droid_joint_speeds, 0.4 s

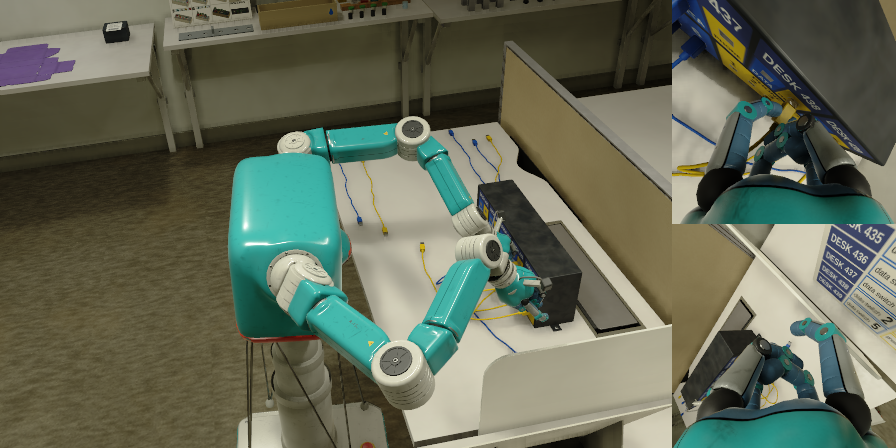R joints 64 78 -38 118 -112 82 53, 531 -336 1024, 64 0 -77, -77 0 -64, 0, tips 0 17 97, 19 0 123, 0 -16 70, -18 0 123. L joints 98 22 -98 80 61 -68 -83, 594 36 838, 59 11 -80, 80 8 60, 0, tips 0 -18 96, 12 0 121, 0 16 68, -11 0 120. Torso joints 359. Base. Camera 94 -1360 2014, 2 82 -58, 99 -8 -7

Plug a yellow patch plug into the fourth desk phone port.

[0.00, 0.00, 0.00, -0.01, 0.00, 0.00, 0.00, 1.00, 0.000, 0.000, 0.000, 0.000, 0.000, 0.000, 0.000, 0.000, 0.000, 0.000, 0.000, 0.000, -0.02, -0.02, 0.01, -0.11, 0.02, 0.04, -0.09, 1.00, 0.000, 0.000, 0.000, 0.000, 0.000, 0.000, 0.000, 0.000, 0.000, 0.000, 0.000, 0.000, 0.000, 0.000, 0.000, 0.000]
